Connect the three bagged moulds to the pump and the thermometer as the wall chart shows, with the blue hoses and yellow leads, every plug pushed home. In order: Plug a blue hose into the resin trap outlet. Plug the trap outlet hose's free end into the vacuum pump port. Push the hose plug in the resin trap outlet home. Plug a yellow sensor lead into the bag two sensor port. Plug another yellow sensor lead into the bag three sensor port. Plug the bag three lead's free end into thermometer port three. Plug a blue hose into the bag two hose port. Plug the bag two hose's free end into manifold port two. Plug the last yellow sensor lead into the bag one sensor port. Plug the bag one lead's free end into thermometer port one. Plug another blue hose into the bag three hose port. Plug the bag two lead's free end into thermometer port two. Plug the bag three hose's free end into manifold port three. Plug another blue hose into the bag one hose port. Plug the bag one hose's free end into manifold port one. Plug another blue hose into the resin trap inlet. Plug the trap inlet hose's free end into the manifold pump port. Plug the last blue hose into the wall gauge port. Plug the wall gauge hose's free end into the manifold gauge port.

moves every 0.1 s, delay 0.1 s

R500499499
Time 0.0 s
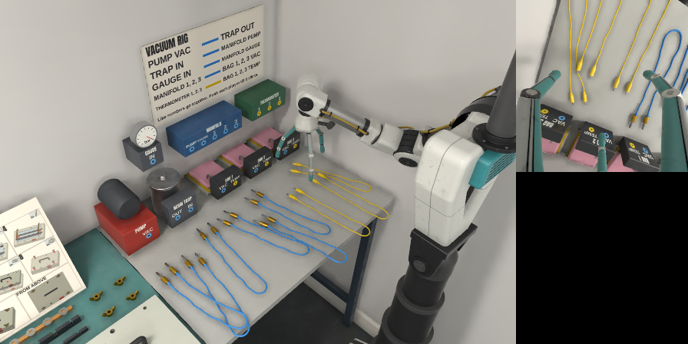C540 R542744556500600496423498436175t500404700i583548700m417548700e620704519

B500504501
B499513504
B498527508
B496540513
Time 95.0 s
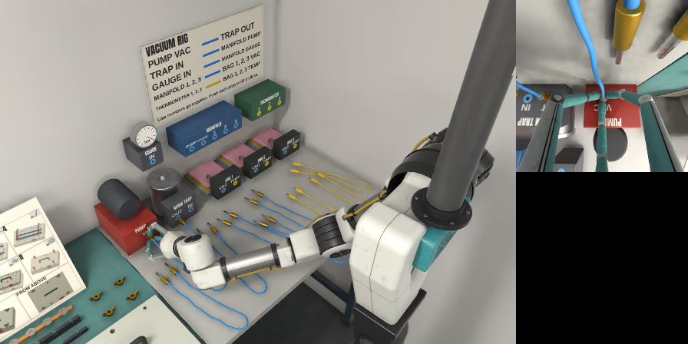C540 R420763480439554559421456458011t500490699i511507699m489506699e552715440

R501499497
R500499498t500511496i485490493m516492493
R499499499t500504499i495496498m506497498
Rt500499500i501500500m499500500
Rt500499500i501501500m499501500
Rt500499500i501501500m498501500
R500499499t500498500i502501500m498502500
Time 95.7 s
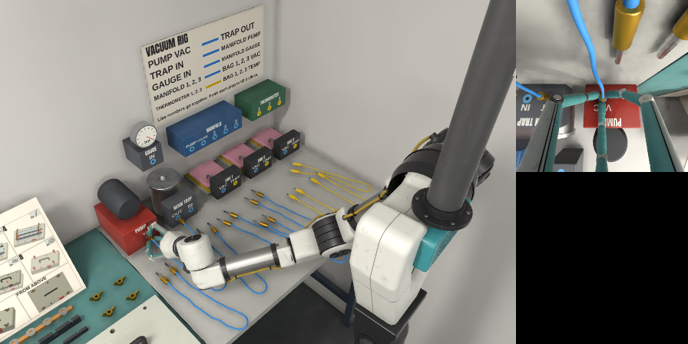C540 R420764480439554558421456458016t500487699i513508699m487507699e552714440

Rt500494500i504502500m496503500
Rt500494500
hold
Rt500498500i501500500
hold
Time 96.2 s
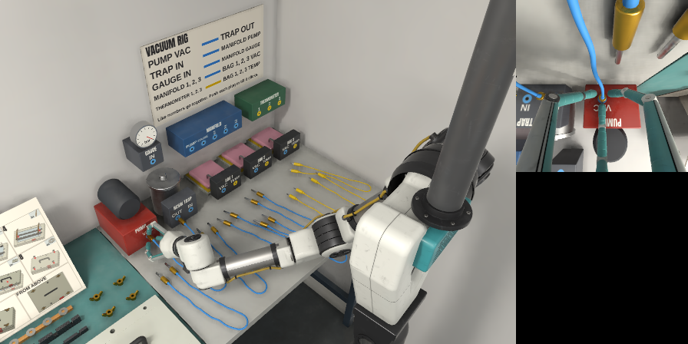C540 R420764480439554558421456458026t500481699i517510699m483510699e552714440

hold
R502493496
R504487493
R507480491
R509478491
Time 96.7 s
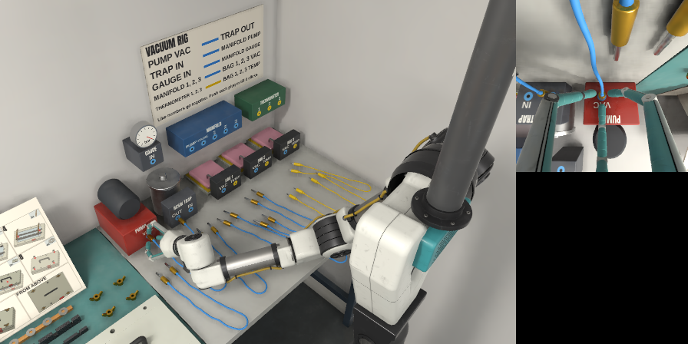C540 R420761479439554558421456458027t500480699i517510699m483510699e552715440

R510482495
R510489500501500501500e510503507
R514495508e514504511
R520498515502500501500e520505515
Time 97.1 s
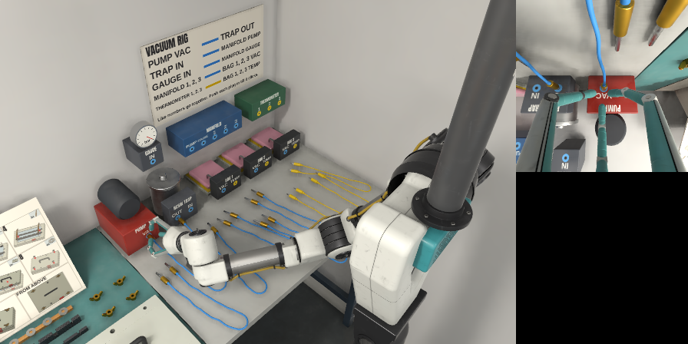C540 R423756478439554558421456458027t500480699i517510699m483510699e556716441

R527499522502500501500e527507517
R532498525502500502500e532507519
R534499527502500502500e535506519
R534499527502500502500e535505519
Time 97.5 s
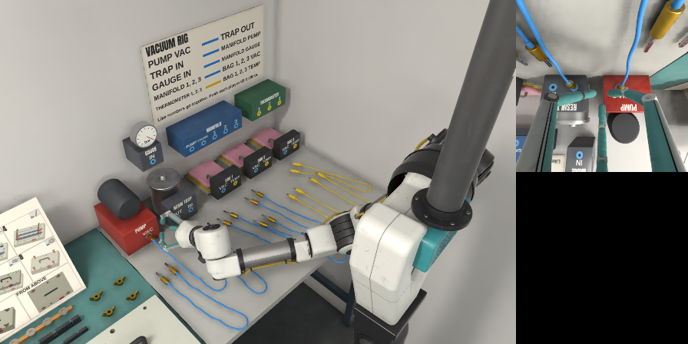C540 R432756485438552559422455457027t500480699i517510699m483510699e564718446

R531500524502500502500e532504517
R526499521502500502500e527502514
R517501515e518501510
R510504510502501501500e510500506
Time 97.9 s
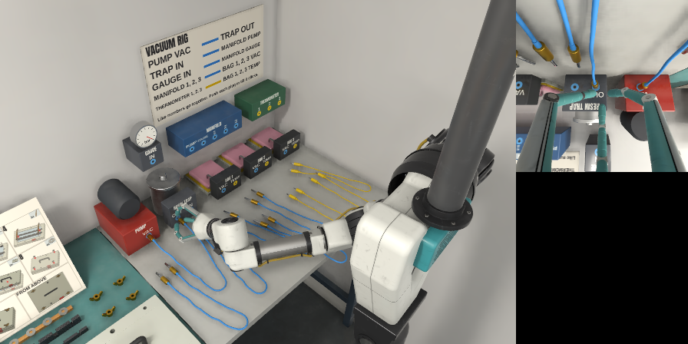C540 R442756494437549560423455456027t500480699i517510699m483510699e575720452

R503511506e502500502
R499517504
R497518503
R497516502
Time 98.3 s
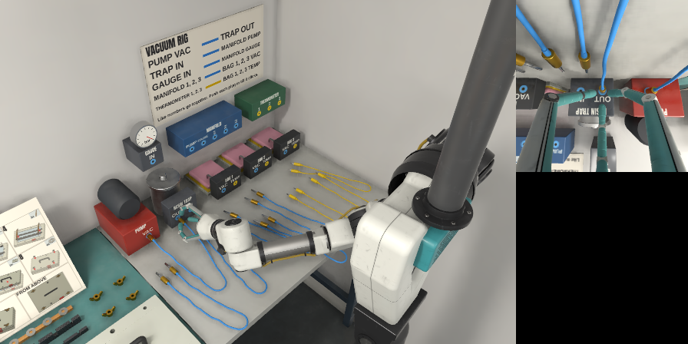C540 R443760497437548561422455456027t500480699i517510699m483510699e577720453

R498510500
hold
hold
hold
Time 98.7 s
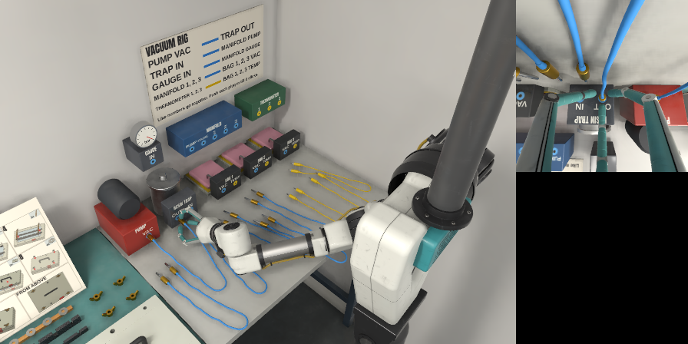C540 R442764497437548561422455456027t500480699i517510699m483510699e576720452

R499499499t500502500i498499500m502499500
R498499500t500504499i495497499m505497499
Rt500513496i483490494m516490494
Rt500503500i498498500m502499500
Rt500498501i501500501m498501501
Rt500509497i487492495m512494496
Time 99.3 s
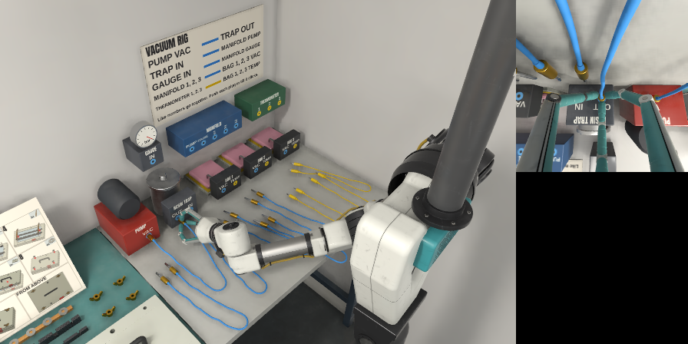C540 R442764497437548561423455456014t500485699i511507698m489506698e575720452

Rt500521491i472484486m527485487
Rt500522491i471483485m527484486
Rm526485487
Rt500520492
